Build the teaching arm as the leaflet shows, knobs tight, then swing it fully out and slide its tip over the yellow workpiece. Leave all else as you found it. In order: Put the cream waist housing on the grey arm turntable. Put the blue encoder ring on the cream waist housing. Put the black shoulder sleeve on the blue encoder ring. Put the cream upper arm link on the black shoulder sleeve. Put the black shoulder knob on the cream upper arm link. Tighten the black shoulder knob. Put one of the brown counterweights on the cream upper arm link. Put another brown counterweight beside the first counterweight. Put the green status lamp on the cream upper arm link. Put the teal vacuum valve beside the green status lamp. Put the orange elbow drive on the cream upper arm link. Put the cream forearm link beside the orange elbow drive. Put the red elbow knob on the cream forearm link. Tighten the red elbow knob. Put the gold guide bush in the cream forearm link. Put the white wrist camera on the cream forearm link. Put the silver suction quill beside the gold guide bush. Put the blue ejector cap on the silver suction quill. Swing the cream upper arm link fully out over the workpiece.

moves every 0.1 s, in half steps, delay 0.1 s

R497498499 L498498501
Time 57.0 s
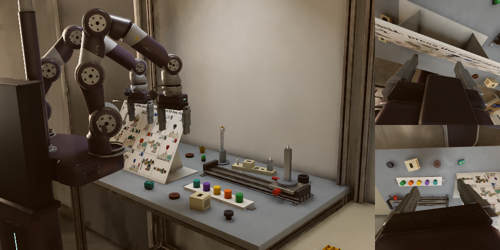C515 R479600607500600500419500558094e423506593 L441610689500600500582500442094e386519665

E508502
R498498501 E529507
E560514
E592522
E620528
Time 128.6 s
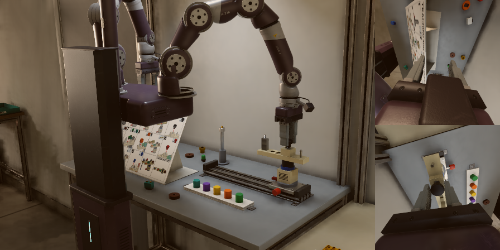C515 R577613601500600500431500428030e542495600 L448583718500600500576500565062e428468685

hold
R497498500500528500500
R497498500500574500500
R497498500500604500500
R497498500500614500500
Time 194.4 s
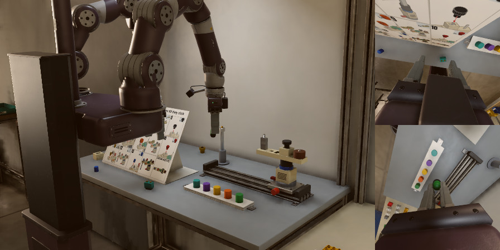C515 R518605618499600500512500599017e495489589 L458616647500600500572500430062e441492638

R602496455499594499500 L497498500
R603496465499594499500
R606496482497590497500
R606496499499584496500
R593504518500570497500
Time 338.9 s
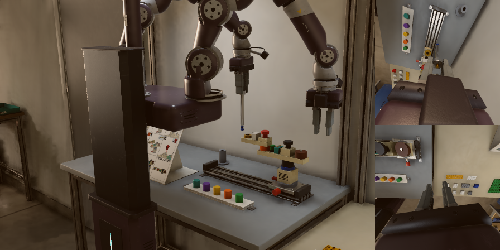C515 R593593559500600500585500447025e550481568 L543574644500600501563499578024e486478643

L512482449499512501500
L507496465
L503510480499502499500
L499516490
L496512496
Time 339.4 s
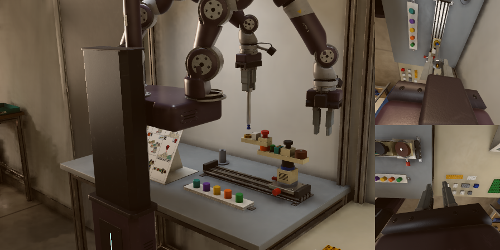C515 R593593559500600500585500447025e550481568 L547571632500600500570500572024e487479638

L497502500
hold
hold
L494508500
L493516499
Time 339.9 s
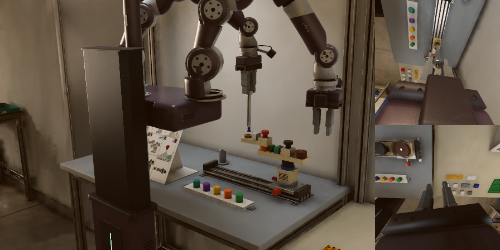C515 R593593559500600500585500447025e550481568 L547573631500600500570500572024e488480638

L496518499
L497516500
hold
L496506501
hold
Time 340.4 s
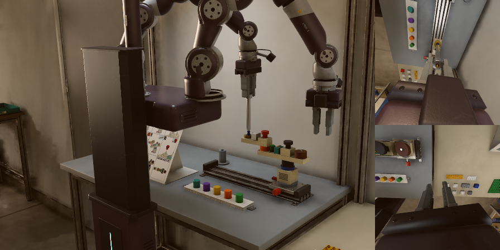C515 R593593559500600500585500447025e550481568 L547576631501600500570499572024e489481638

hold
L496498501
L496492501
L494492503
L491494503
L493500501
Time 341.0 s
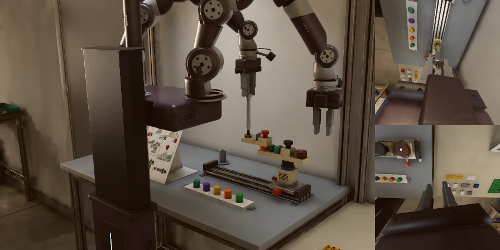C515 R593593559500600500585500447025e550481568 L547575632500600500570500572024e488480638

L496504501
L497506500
L497506500
L497506500
L496506501
L496506501
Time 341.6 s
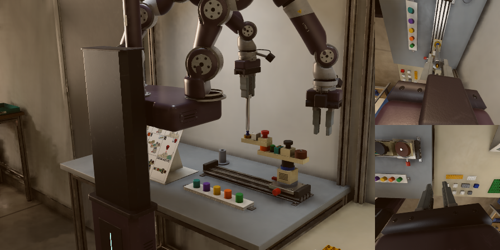C515 R593593559500600500585500447025e550481568 L546576632501600500570499572024e488480638

hold
hold
L497498500
L496490499
L497488497
L501492496
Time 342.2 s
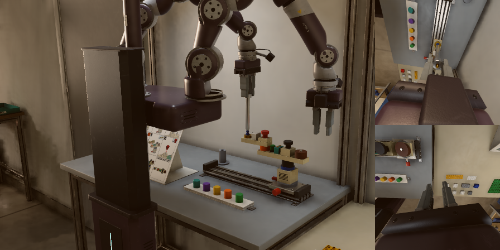C515 R593593559500600500585500447025e550481568 L546575631500600500570500572024e488480638

L500500497
L499506499
L497506500
L497504500
L497504500
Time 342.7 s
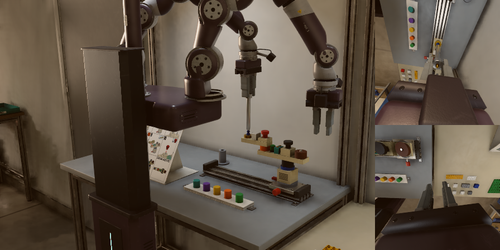C515 R593593559500600500585500447025e550481568 L547576631500600500570500572024e489481637

L497506500
L496508501
L496506501
hold
hold
L496494501
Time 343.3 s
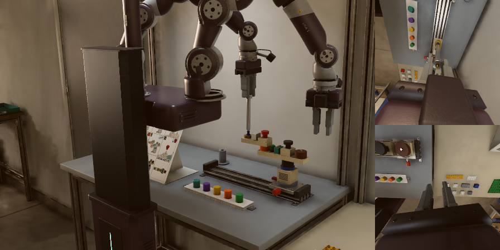C515 R593593559500600500585500447025e550481568 L547576631501600500570499572024e489481637

L497484503
L497486503
hold
hold
L499498501
hold
